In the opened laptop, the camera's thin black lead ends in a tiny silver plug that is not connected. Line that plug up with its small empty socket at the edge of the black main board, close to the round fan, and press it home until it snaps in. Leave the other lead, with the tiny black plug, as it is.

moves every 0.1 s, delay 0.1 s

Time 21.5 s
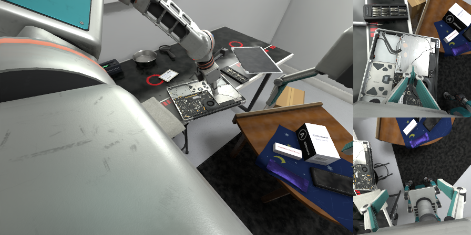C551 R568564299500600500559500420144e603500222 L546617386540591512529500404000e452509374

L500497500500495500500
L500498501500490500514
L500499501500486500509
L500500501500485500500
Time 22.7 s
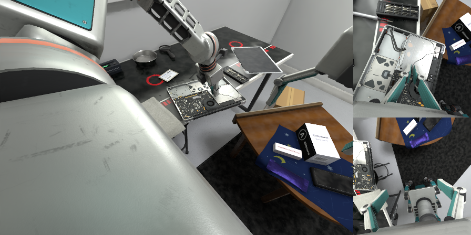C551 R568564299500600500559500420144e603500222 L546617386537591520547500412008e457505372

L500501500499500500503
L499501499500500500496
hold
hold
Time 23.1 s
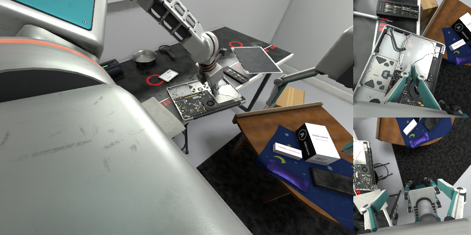C551 R568564299500600500559500420144e603500222 L546617386537591520547500412004e457505372

hold
hold
hold
hold
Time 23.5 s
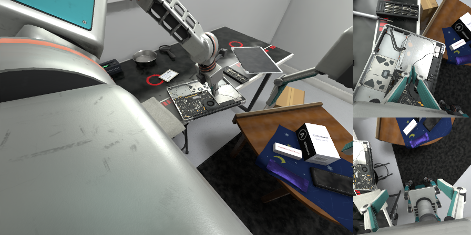C551 R568564299500600500559500420144e603500222 L546617386537591520547500412003e456505372

hold
hold
L500500500500501500500
L500500500500506500500
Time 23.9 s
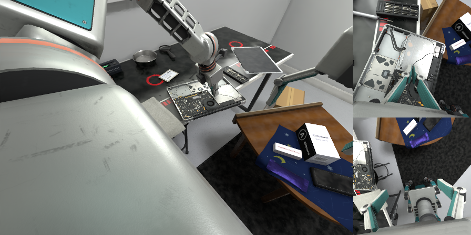C551 R568564299500600500559500420144e603500222 L546617386537591520547500412004e456505372

L500500500500511500500
L500500500500514500500
L500500499500514500500
L500500499500510500500
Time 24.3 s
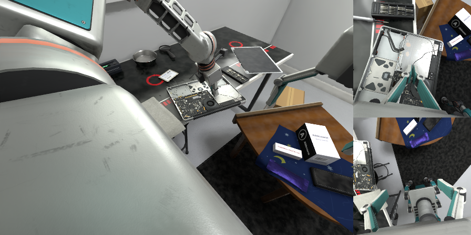C551 R568564299500600500559500420144e603500222 L546617386539591516538500407004e454506373

hold
hold
hold
hold
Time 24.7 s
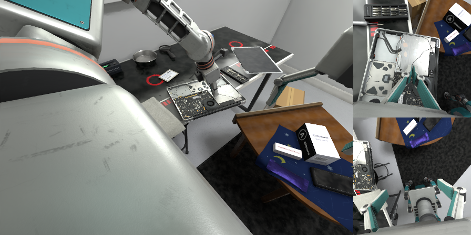C551 R568564299500600500559500420144e603500222 L546617385540591513530500404004e453507373

hold
hold
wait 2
L500500500500500500505
hold
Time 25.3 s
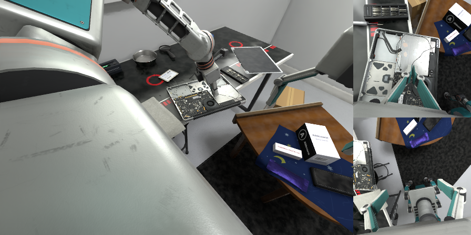C551 R568564299500600500559500420144e603500222 L546617385540591513530500404004e453507373

hold
hold
L500500499
L499500499
hold
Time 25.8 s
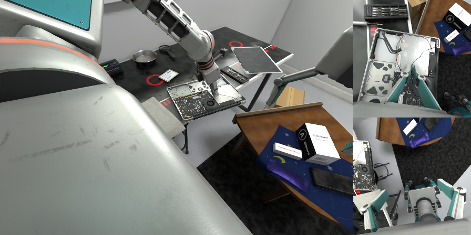C551 R568564299500600500559500420144e603500222 L546617385540591513530500404008e453507373

hold
L499500500
hold
hold
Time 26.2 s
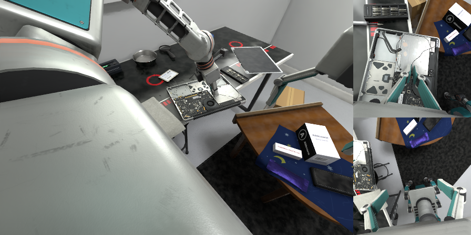C551 R568564299500600500559500420144e603500222 L546617385540591513530500404008e452507373

L500501500
L500501500500500500503
L500501500500500500503
hold
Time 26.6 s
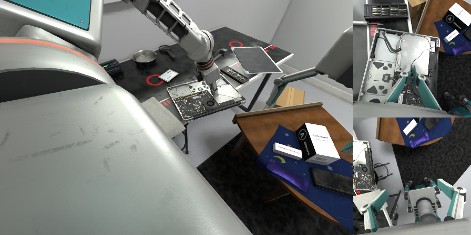C551 R568564299500600500559500420144e603500222 L546617385540591513530500404011e452507373

L500501500500500500497
hold
L500501501500500500497
hold
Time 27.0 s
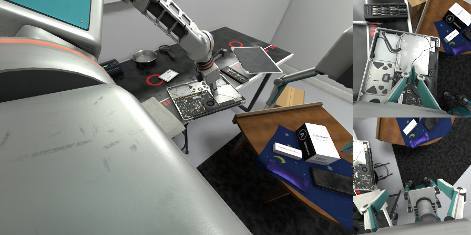C551 R568564299500600500559500420144e603500222 L546618385540591513530500404002e452507373

hold
L500500500
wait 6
L500500500500500499500
L500499500501499496500
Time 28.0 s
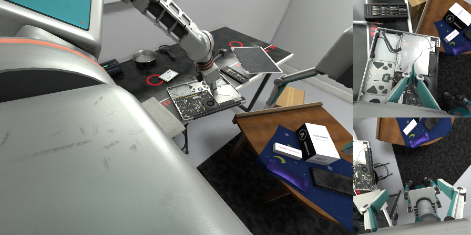C551 R568564299500600500559500420144e603500222 L546618385540591513530500404000e452507373

L499498500503497492500
L498498499505496488500
L498498498506495485500
L498499498506494482500
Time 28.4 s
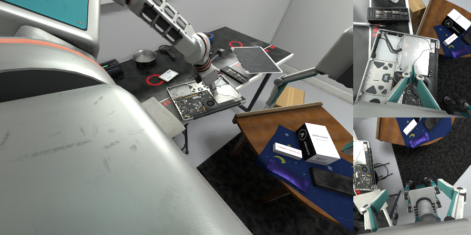C551 R568564299500600500559500420144e603500222 L545617385547587516532501405000e448509374

L499498499506494483500
L499498500505495486500
L499497500504497490500
L499499500
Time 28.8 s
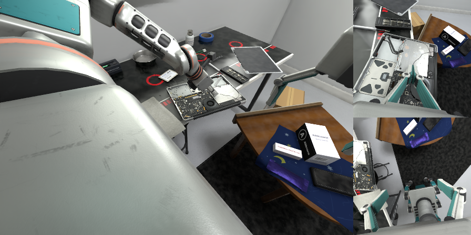C551 R568564299500600500559500420144e603500222 L545617384560576525538500408000e434524376

hold
hold
hold
hold
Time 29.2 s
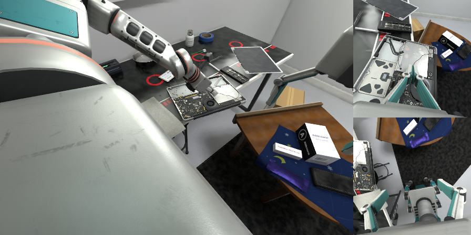C551 R568564299500600500559500420144e603500222 L545616385564572527539500408000e430527376

hold
hold
L499500500
L498499499
L496499498
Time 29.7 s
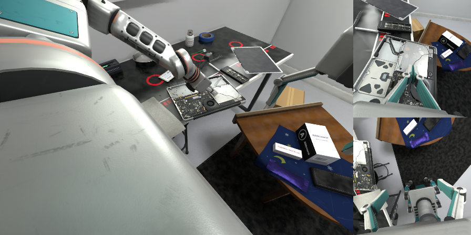C551 R568564299500600500559500420144e603500222 L544616385564572527539500408000e430527376

L495500497500499500500
L494501497
L494501497
L494501497500499500500
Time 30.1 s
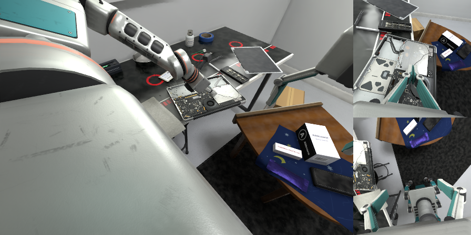C551 R568564299500600500559500420144e603500222 L543616384563572528540500408000e428528376

hold
L498501499
hold
hold
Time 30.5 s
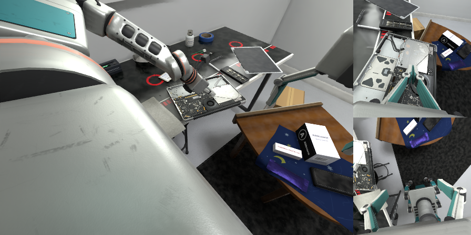C551 R568564299500600500559500420144e603500222 L541617383563572528541500409000e427529376

hold
hold
hold
hold
L499500500
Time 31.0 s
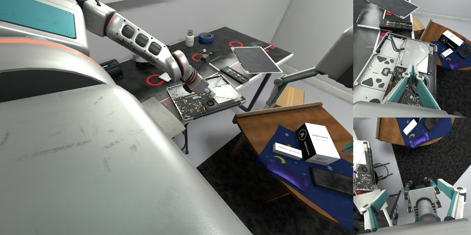C551 R568564299500600500559500420144e603500222 L541617383563572528541500409000e427529376

hold
L499501500
L499502500
hold
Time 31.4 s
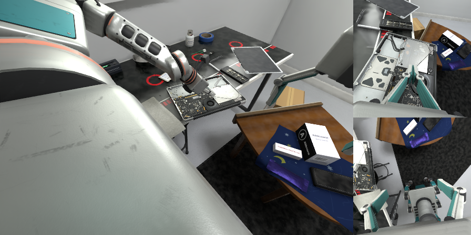C551 R568564299500600500559500420144e603500222 L541617383563572528541500409000e427529376

L499502500
L499502500
hold
hold
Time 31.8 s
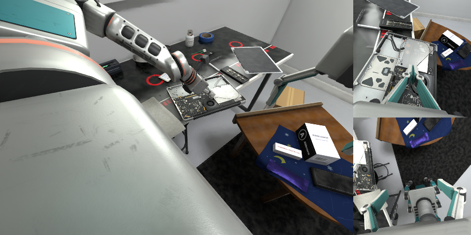C551 R568564299500600500559500420144e603500222 L541617383563572528541500409000e426529376

hold
L500503501
hold
hold
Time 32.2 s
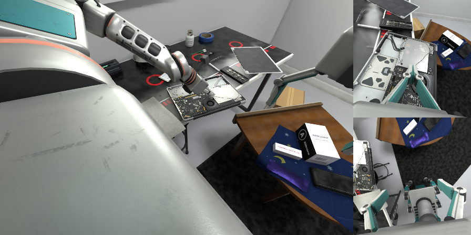C551 R568564299500600500559500420144e603500223 L541617383563572528541500409000e426530376

hold
hold
L500502501500503500500
L500502501500505500500
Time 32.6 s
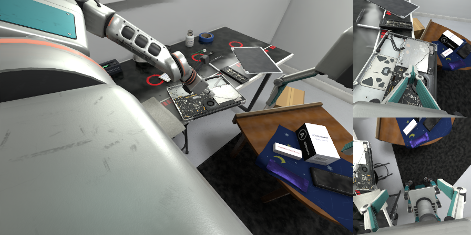C551 R568564299500600500559500420144e603500223 L541617383563572528541500409000e427530376

L499502501500507500500
L499502501500508500500
L499502501500508501500
L499502501500508501500
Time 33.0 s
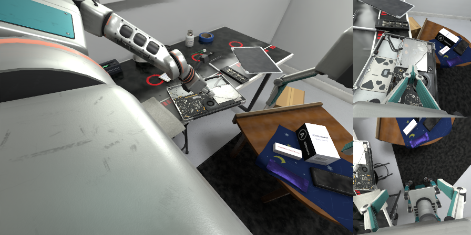C551 R568564299500600500559500420144e603500223 L541617383566572522533500405000e425529375

L500502501500508501500
L500502501500507500500
L500501501500505500500
hold
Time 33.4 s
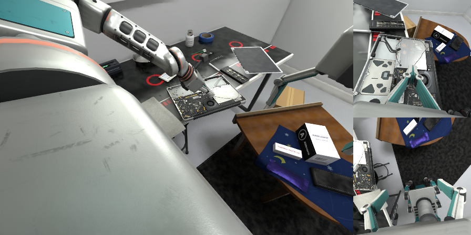C551 R568564299500600500559500420144e603500223 L541617383568572516524499403000e425526375

hold
L500501501501500500494
hold
hold
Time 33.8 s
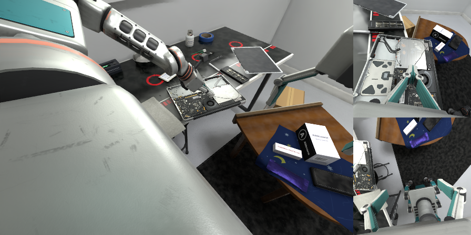C551 R568564299500600500559500420144e603500222 L541617383568572516523500403000e425526375

hold
hold
hold
hold
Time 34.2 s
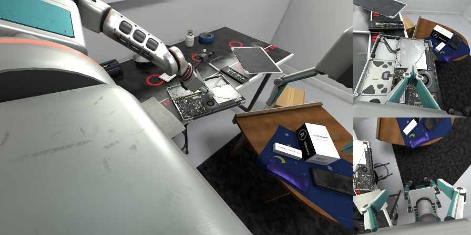C551 R568564299500600500559500420144e603500222 L541617383568572516523500403000e424526374

hold
hold
hold
hold
hold
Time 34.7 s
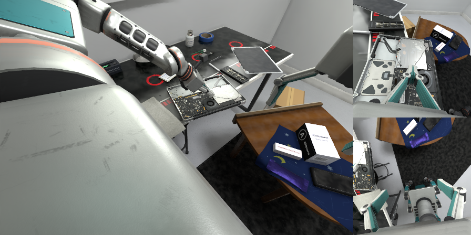C551 R568564299500600500559500420144e603500222 L541617383568572516523500403000e425526374

L500500500
hold
hold
hold
L501499500
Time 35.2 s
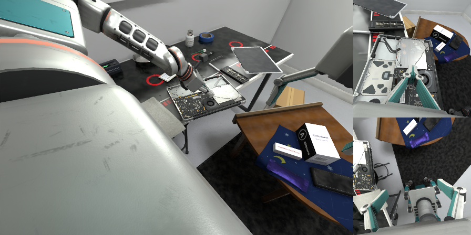C551 R568564299500600500559500420144e603500222 L540617383568572516523500403000e424526374

hold
hold
hold
hold
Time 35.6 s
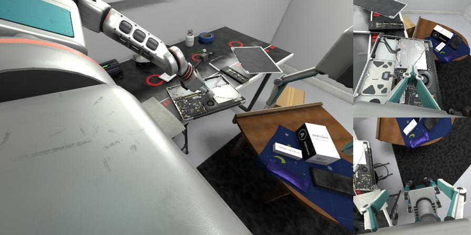C551 R568564299500600500559500420144e603500222 L541617383568572516523500403000e424526374

hold
hold
hold
hold
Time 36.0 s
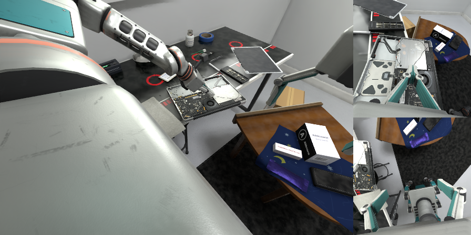C551 R568564299500600500559500420144e603500222 L541617383568572516523500403000e425526374

hold
hold
hold
hold
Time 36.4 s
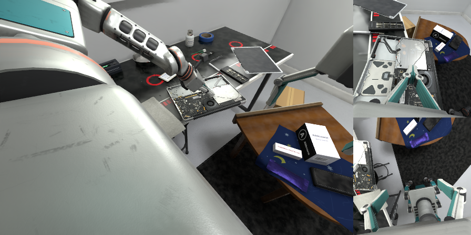C551 R568564299500600500559500420144e603500222 L541617383568572516523500403000e425526374

hold
hold
hold
hold
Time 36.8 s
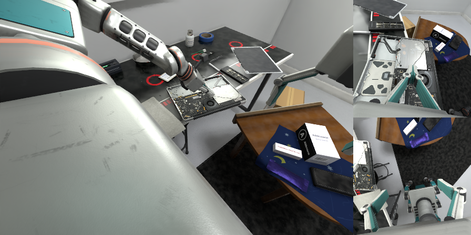C551 R568564299500600500559500420144e603500222 L541617383568572516523500403000e425526374

hold
hold
hold
hold
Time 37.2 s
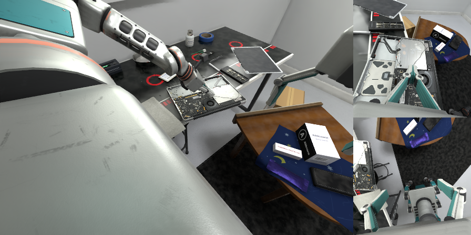C551 R568564299500600500559500420144e603500222 L541617383568572516523500403000e425526374

hold
hold
hold
hold
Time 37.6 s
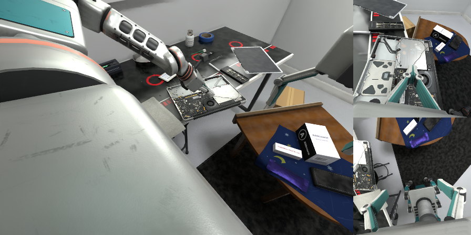C551 R568564299500600500559500420144e603500222 L541617383568572516523500403000e425526374

hold
hold
hold
L500498500
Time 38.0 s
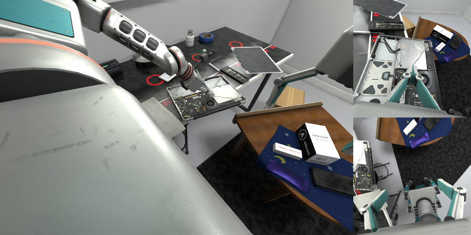C551 R568564299500600500559500420144e603500222 L541617383568572516523500403000e425526374

L500496500499499501514
L500496500498493502512
L501498500496486504500
L501500500496480506500
